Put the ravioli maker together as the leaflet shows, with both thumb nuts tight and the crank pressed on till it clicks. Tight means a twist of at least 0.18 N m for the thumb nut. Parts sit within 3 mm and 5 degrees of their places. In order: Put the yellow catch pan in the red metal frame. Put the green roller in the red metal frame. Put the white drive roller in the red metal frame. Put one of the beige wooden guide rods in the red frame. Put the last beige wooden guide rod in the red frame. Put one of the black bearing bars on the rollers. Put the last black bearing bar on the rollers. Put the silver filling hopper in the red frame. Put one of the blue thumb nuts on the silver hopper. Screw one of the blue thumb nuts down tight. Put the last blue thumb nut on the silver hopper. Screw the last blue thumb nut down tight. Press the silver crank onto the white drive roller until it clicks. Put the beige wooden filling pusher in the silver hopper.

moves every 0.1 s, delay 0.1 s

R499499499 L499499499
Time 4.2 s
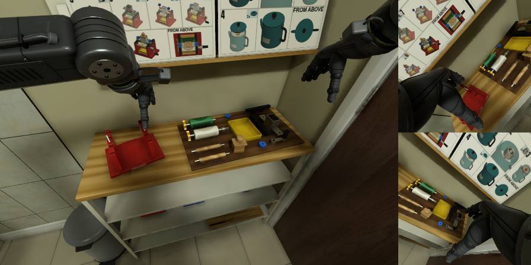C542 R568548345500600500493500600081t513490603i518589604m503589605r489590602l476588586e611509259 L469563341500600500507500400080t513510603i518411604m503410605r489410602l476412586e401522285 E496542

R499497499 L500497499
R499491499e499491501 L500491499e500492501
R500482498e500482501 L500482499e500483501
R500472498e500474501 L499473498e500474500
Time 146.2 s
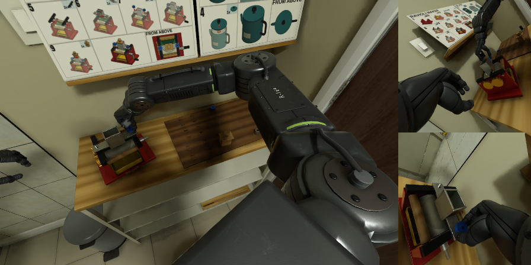C550 R438617356501600502408500540013t514522604i513558605m505538558r491535552l482534548e534559347 L385603307516589542468545417019t512477604i518444605m503445605r490444602l477442592e381563197 E462550

Rt495497500i505502500
R501500500t488501500i512499500
Rt484505500i514494500
Rt488508500i511493500
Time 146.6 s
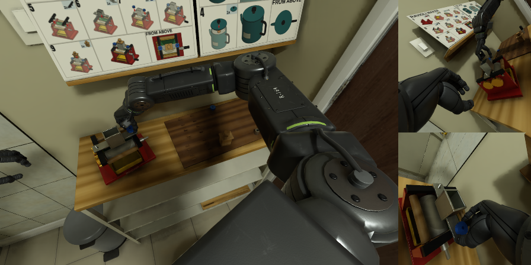C550 R438617356501600502408500540018t509519605i518561605m505538558r491535552l482534548e534559347 L385603307516589543468545417019t512477604i518444605m503445605r490444602l477442592e381563198 E462550

Rt496509500i504492500
Rt504510499i497490498
Rt508511499i493489498
Rt509508499
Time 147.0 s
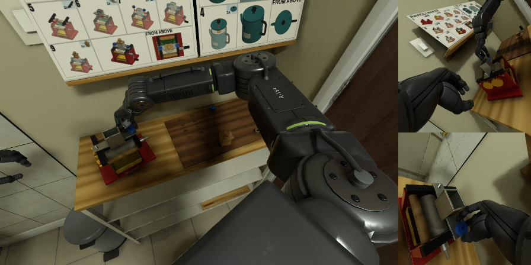C550 R438617356501600502408500540004t499527605i527551605m505538558r491535552l482534548e534559347 L385603307516589542468545417019t512477604i518444605m503445605r490444602l477442592e381563198 E462550

Rt509507499i495493498
Rt510507499i495494497
Rt510507498i494494497
Rt511508498i493494497
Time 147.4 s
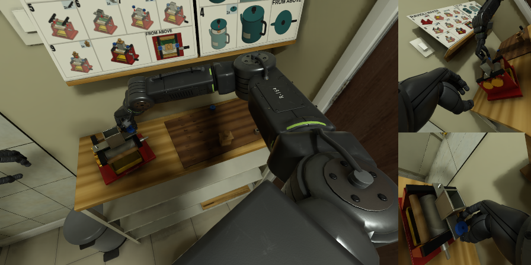C550 R438617356501600502408500540006t502526605i525552606m505538558r491535552l482534548e534559347 L385603307516589543468545417019t512477604i518444605m503445605r490444602l477442592e381563198 E462550

Rt511509497i493493497
Rt511510497i494492497
Rt510511497i495491497
Ri496490497
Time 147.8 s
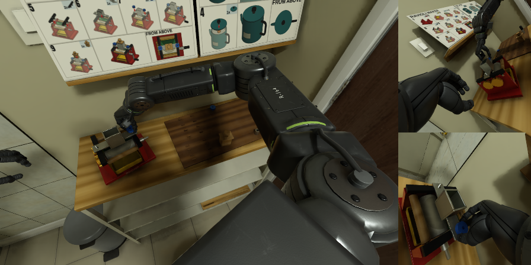C550 R438617356501600502408500540012t510522605i517556606m505538558r491535552l482534548e534559347 L385603307516589542468545417019t512477604i518444605m503445605r490444602l477442592e381563198 E462550

Rt504501500i497500500
Rt502497499i498503500
Rt501496499i499504500
Rt497497499i503503499
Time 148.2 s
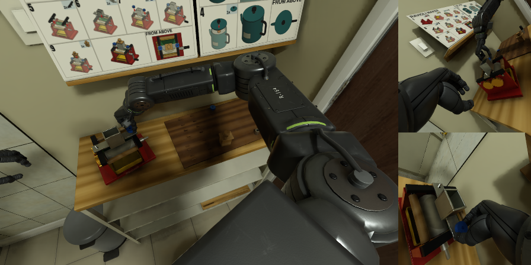C550 R438617356501600502408500540015t514521605i512559606m505538558r491535552l482534548e534559347 L385603307516589542468545417019t512477604i518444605m503445605r490444602l477442592e381563198 E462550

Rt490500500i509500500
Rt485504500i514496500
Rt486507500i514493500
Rt492508500i507492500
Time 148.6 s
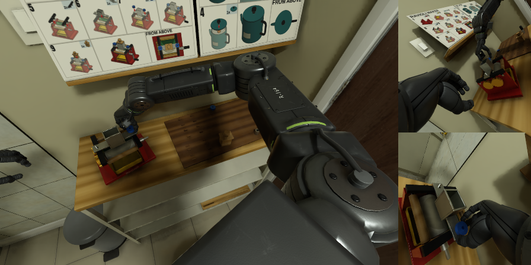C550 R438617356501600502408500540017t506519604i521560605m505538558r491535552l482534548e534559347 L385603307516589542468545417019t512477604i518444605m503445605r490444602l477442592e381563198 E462550

Rt501510500i500491499
Rt507511499i494489498
Rt509511499i494490497
Rt509507500i494493498
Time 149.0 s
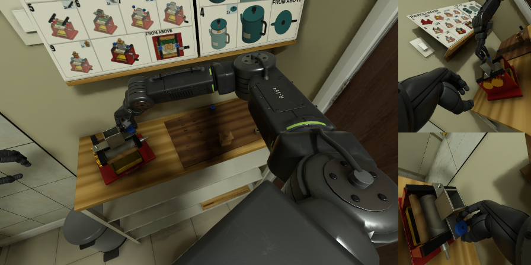C550 R438617356501600502408500540004t499528604i527551605m505538558r491535552l482534548e534559347 L385603307516589542468545417019t512477604i518444605m503445605r490444602l477442592e381563198 E462550

Rt509506499
Rt510506498i494494497
Rt511507498i494494497
Rt512508498i493493497
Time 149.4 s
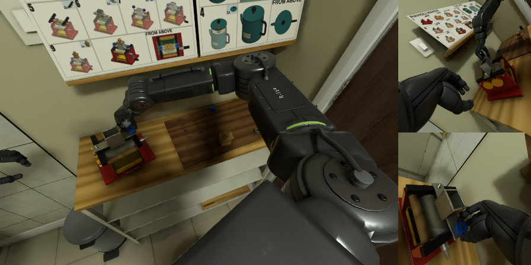C550 R438617356501600502408500540006t502526604i524552606m505538558r491535552l482534548e534559347 L385603307516589542468545417019t512477604i518444605m503445605r490444602l477442592e381563198 E462550

Rt512509497i493493497
Rt511510497i494491497
Rt510511497i496490497
Ri498489497
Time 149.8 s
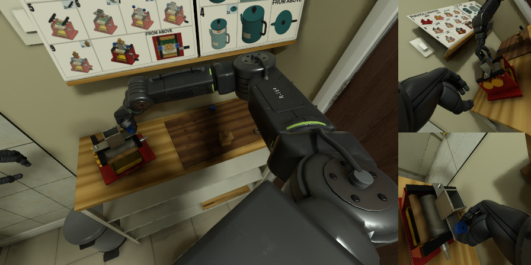C550 R438617356501600502408500540012t510523605i516557606m505538558r491535552l482534548e534559347 L385603307516589542468545417019t512477604i518444605m503445605r490444602l477442592e381563198 E462550

Rt504498500i498502500
Rt502496500i498504500
Rt500496500i501504500
Rt493498500i506502500
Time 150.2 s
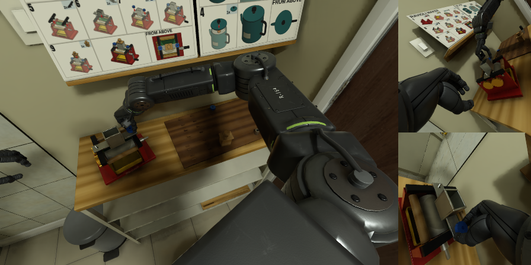C550 R438617356501600502408500540015t515521605i513559606m505538558r491535552l482534548e534559347 L385603307516589542468545417019t512477604i518444605m503445605r490444602l477442592e381563198 E462550

Rt487502500i513498500
Rt484506500i514494500
Rt489508499i510492499
Rt497509499i502491499
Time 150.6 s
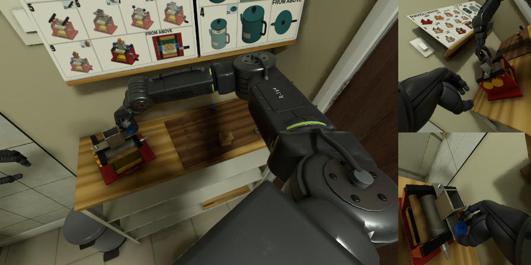C550 R438617356501600502408500540013t500522605i527558606m505538558r491535552l482534548e534559347 L385603307516589542468545417019t512477604i518444605m503445605r490444602l477442592e381563198 E462550

Rt506511499i496490498
Rt509511499i494489498
Rt510507500i495493499
Ri495494498
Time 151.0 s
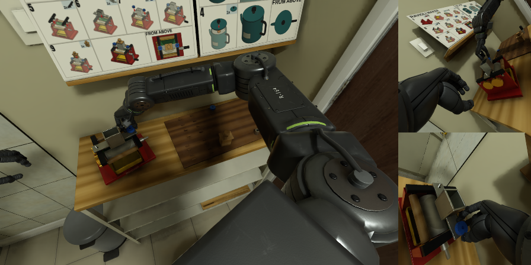C550 R438617356501600502408500540004t499528604i526550605m505538558r491535552l482534548e534559347 L385603307516589542468545417019t512477604i518444605m503445605r490444602l477442592e381563198 E462550

R501500499t510506499i494494497
R501500499t511507498i494494497
Rt512508497i493494497
Rt512508497i493493497
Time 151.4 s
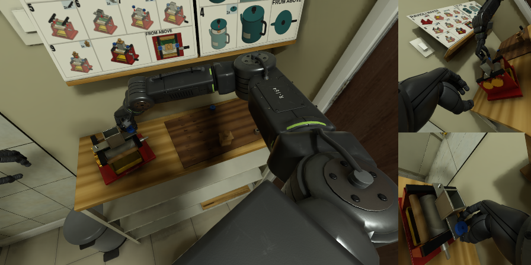C550 R438617356501600502408500540007t502525605i523553605m505538558r491535552l482534548e534559347 L385603307516589542468545417019t512477604i518444605m503445605r490444602l477442592e381563198 E462550

Rt511509497i493492497
Rt510510497i495490497
Rt508511497
Rt504499500i498501500
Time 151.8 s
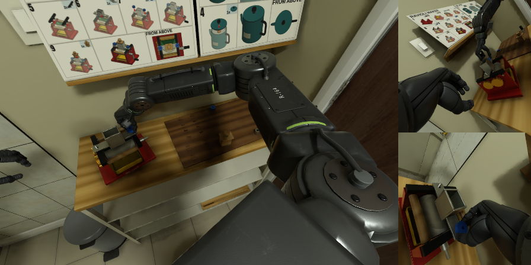C550 R438618356501600502408500540012t511523604i515557605m505538558r491535552l482534548e534560347 L385603307516589542468545417019t512477604i518444605m503445605r490444602l477442592e381563198 E462550

Rt502496500i498504500
Rt501496500i499504500
Rt496497500i504502500
Rt489500500i511499500
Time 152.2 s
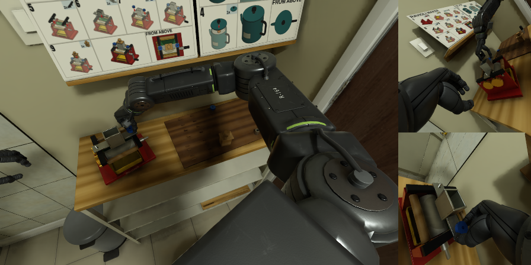C550 R438617356501600502408500540017t515520604i512560605m505538558r491535552l482534548e534560347 L385603307516589543468545417019t512477604i518444605m503445605r490444602l477442592e381563198 E462550

Rt485505500i515495500
Rt486507500i512493500
Rt494509500i505492500
Rt503510499i498491498
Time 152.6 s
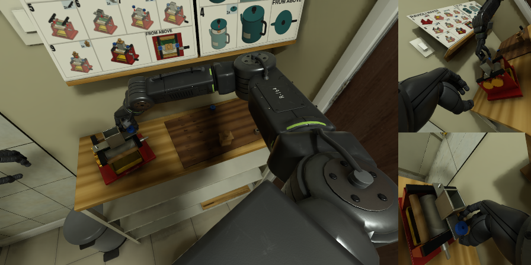C550 R438617356501600502408500540011t498523605i528556606m505538558r491535552l482534548e534559347 L385603307516589542468545417019t512477604i518444605m503445605r490444602l477442592e381563198 E462550

Rt508511499i494489498
Rt510507500
Rt509506499i495493498
Rt509506499i494493497
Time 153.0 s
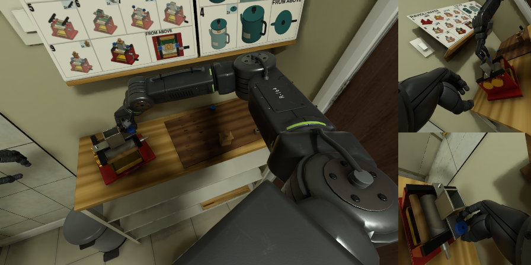C550 R438617356501600502408500540004t500528605i526551606m505538558r491535552l482534548e534560347 L385603307516589542468545417019t512477604i518444605m503445605r490444602l477442592e381563198 E462550

Rt510506498i494493497
Rt511507498i493493497
Rt511508498i493493497
Rt512509498i493492497
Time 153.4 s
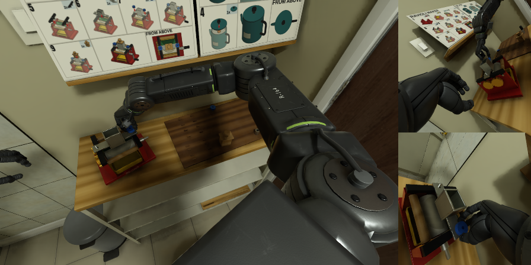C550 R438618356501600502408500540008t503525604i523554606m505538558r491535552l482534548e534560347 L385603307516589542468545417019t512477604i518444605m503445605r490444602l477442592e381563198 E462550

Rt511510497i494491497
Rt510511497
Rt505500499i496499499
Rt503498500i498502500
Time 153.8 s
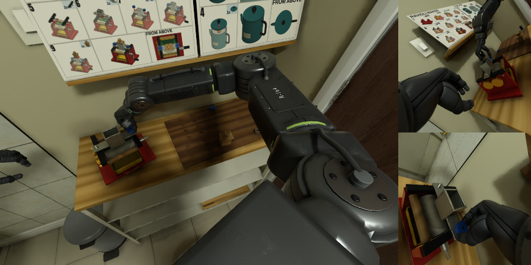C550 R438618356501600502408500540013t512523605i514558606m505538558r491535552l482534548e534560347 L385603307516589542468545417019t512477604i518444605m503445605r490444602l477442592e381563198 E462550

Rt501496500i498504500
Rt498497500i502503500
Rt492499500i508500500
Rt486503500i514496500
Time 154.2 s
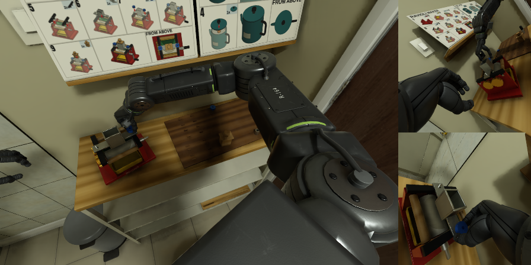C550 R438617356501600502408500540018t515519605i512561606m505538558r491535552l482534548e534560347 L385603307516589543468545417019t512477604i518444605m503445605r490444602l477442592e381563198 E462550

Rt485507500i515493500
Rt491508499i509492499
Rt499509499i500491499
Rt506510499i494490498
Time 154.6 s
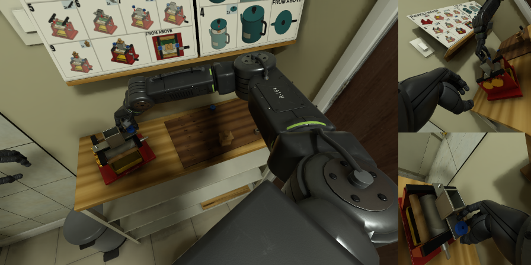C550 R438617356501600502408500540008t498525604i529554605m505538558r491535552l482534548e534560347 L385603307516589542468545417019t512477604i518444605m503445605r490444602l477442592e381563198 E462550

Rt508511499i493490498
Rt509507500i495493498
Rt509506500i495494498
Rt511506499i495494497
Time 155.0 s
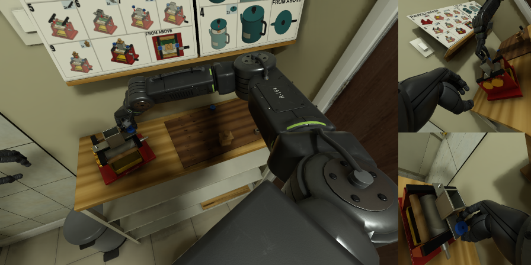C550 R438617356501600502408500540004t500527605i525551606m505538558r491535552l482534548e534560347 L385603307516589543468545417019t512477604i518444605m503445605r490444602l477442592e381563198 E462550

Rt511507498i494494497
Rt511507497i493493497
Rt511508497i493493497
Rt511509497i494491497
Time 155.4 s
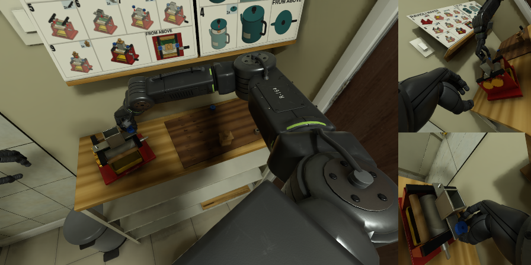C550 R438617356501600502408500540009t505524605i521555606m505538558r491535552l482534548e534560347 L385603307516589542468545417019t512477604i518444605m503445605r490444602l477442592e381563198 E462550

Ri495490497
Rt507511497
Rt503499500i497501500
Rt502496500i499504500
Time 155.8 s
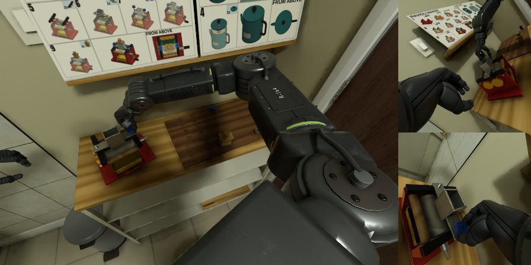C550 R438618356501600502408500540012t514523604i512557605m505538558r491535552l482534548e534560347 L385603307516589542468545417019t512477604i518444605m503445605r490444602l477442592e381563198 E462550

Rt500496500i500504500
Rt495497500i506502500
Rt488501500i512499500
Rt485505500i515494500
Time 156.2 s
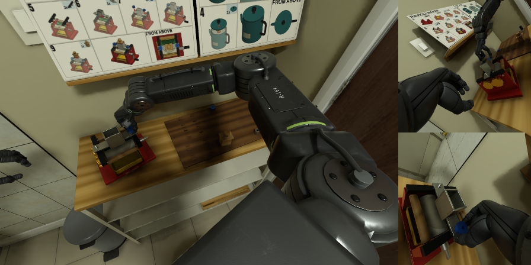C550 R438617356501600502408500540018t513519605i514561606m505538558r491535552l482534548e534560347 L385603307516589543468545417019t512477604i518444605m503445605r490444602l477442592e381563198 E462550

Rt488508500i511493500
Rt496509499i504492499
Rt504510499i497490498
Rt508511499i493489498
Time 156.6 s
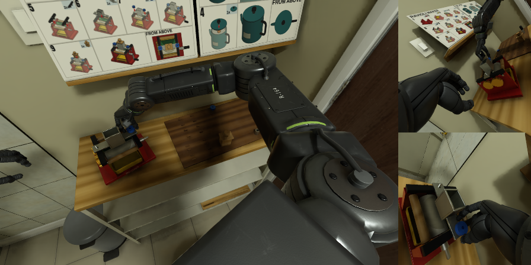C550 R438617356501600502408500540006t499527604i528553605m505538558r491535552l482534548e534560347 L385603307516589542468545417019t512477604i518444605m503445605r490444602l477442592e381563198 E462550

Rt509507500i494492498
Rt509507500i495493498
Rt510507499i495494497
Rt510507498i494494497
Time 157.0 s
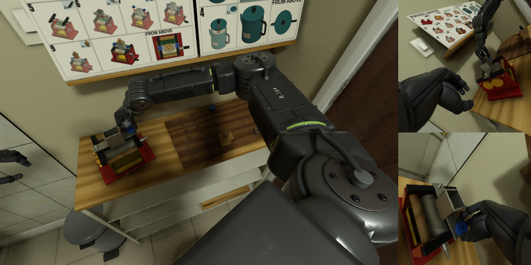C550 R438617356501600502408500540005t501527605i525551606m505538558r491535552l482534548e534560347 L385603307516589543468545417019t512477604i518444605m503445605r490444602l477442592e381563198 E462550

Rt511507497i493494497
Rt511508497i493493497
Rt511509497i494492497
Rt509511497i494491497
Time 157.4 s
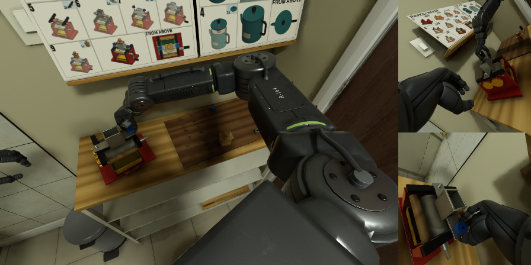C550 R438618356501600502408500540011t508523605i519556605m505538558r491535552l482534548e534560347 L385603307516589542468545417019t512477604i518444605m503445605r490444602l477442592e381563198 E462550

Rt508511497
Rt503500500i496500500
Rt502497500i498503500
Rt501496500i499504500
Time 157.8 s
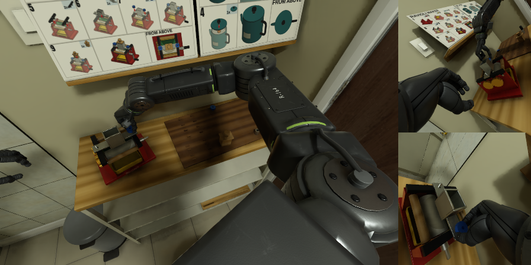C550 R438618356501600502408500540013t514522605i513558605m505538558r491535552l482534548e534560347 L385603307516589542468545417019t512477604i518444605m503445605r490444602l477442592e381563198 E462550

Rt497497500i503503500
Rt490500500i509500500
Rt485504500i514496500
Rt486507500i514493500
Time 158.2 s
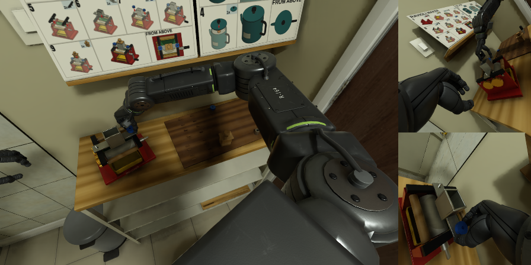C550 R438617356501600502408500540019t511518605i516561606m505538558r491535552l482534548e534560347 L385603307516589543468545417019t512477604i518444605m503445605r490444602l477442592e381563198 E462550

Rt493508499i508492499
Rt502510499i500491499
Rt507511499i494489498
Rt508510499i493490498
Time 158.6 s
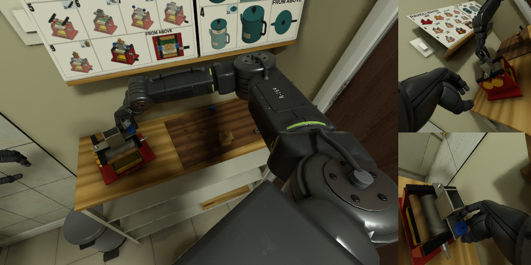C550 R438617356501600502408500540005t499527604i528552605m505538558r491535552l482534548e534560347 L385603307516589542468545417019t512477604i518444605m503445605r490444602l477442592e381563198 E462550

Rt509507500i495493498
Ri495494497
Rt510506498i494494497
Rt511506498i493494497
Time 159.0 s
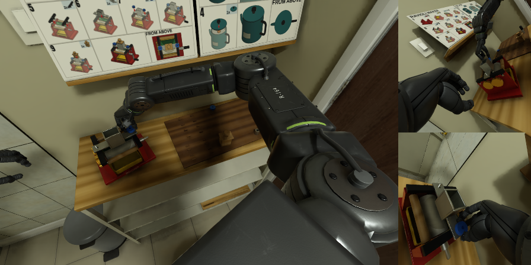C550 R438617356501600502408500540005t501527605i525551605m505538558r491535552l482534548e534560347 L385603307516589543468545417019t512477604i518444605m503445605r490444602l477442592e381563198 E462550

Rt512507497i493493497
Rt511508497i493492497
Rt511510497i494491497
hold
